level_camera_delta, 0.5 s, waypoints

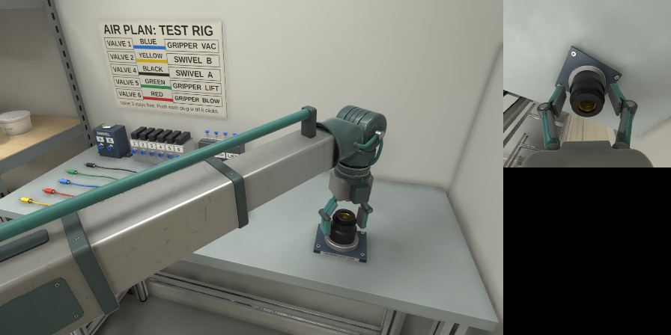R 192 442 525, 0 100 0, 97 0 24, 73. Camera 494, -1 49 87, 100 2 0

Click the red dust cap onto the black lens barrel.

R470447513510510496500
